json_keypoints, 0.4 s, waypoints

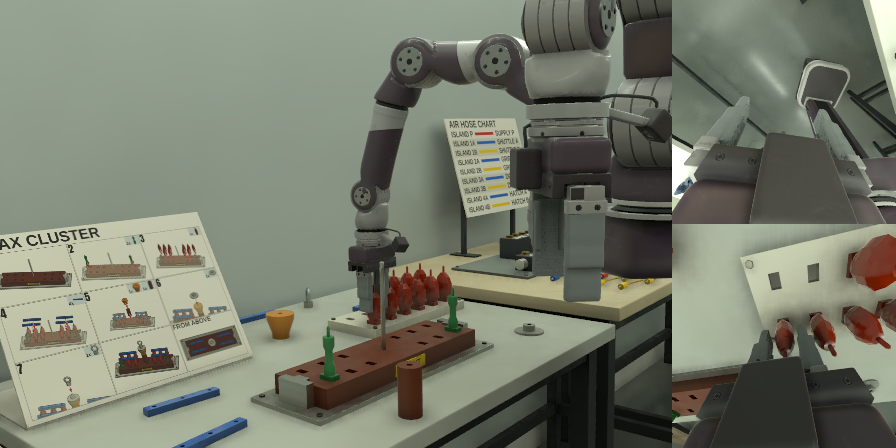R 395 -373 882, -1 0 -100, -66 -75 0, 37. L 240 408 1093, 1 -1 -100, 0 -100 1, 94. Base. Camera 425 1041 1222, 3 -99 -12, -100 -3 -3
{"right": {"points": [395.6, -373.7, 1002.0, 413.7, -352.1, 881.9, 376.1, -394.8, 882.0]}, "left": {"points": [239.4, 409.2, 1213.0, 240.1, 351.4, 1093.4, 240.2, 465.4, 1092.6]}, "base": [0.0, 0.0, 0.000]}

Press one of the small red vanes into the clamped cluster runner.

{"right": {"points": [394.5, -372.8, 1002.3, 401.4, -365.6, 882.3, 388.2, -380.6, 882.3]}, "left": {"points": [239.4, 409.5, 1212.9, 240.2, 351.6, 1093.3, 240.2, 465.6, 1092.5]}}
